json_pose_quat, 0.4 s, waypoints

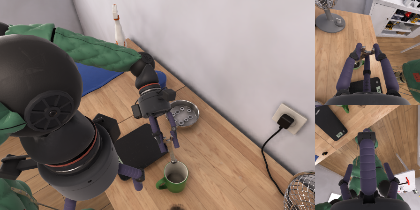R 425 -255 390, 0 0 -100, 0 -100 0, 102. L 605 -192 260, -27 -85 -45, -77 -9 63, 33. Camera 444 -408 738, 35 55 -76, 81 -58 -4
{"right": {"position": [0.425, -0.255, 0.390], "rotation": [0.001, -1.000, 0.000, 0.001], "gripper": 0.102}, "left": {"position": [0.605, -0.192, 0.260], "rotation": [0.510, 0.726, -0.444, 0.127], "gripper": 0.033}}

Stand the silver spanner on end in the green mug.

{"right": {"position": [0.424, -0.255, 0.390], "rotation": [0.001, -1.000, 0.000, 0.000]}, "left": {"position": [0.593, -0.208, 0.253], "rotation": [0.513, 0.725, -0.441, 0.127], "gripper": 0.000}}
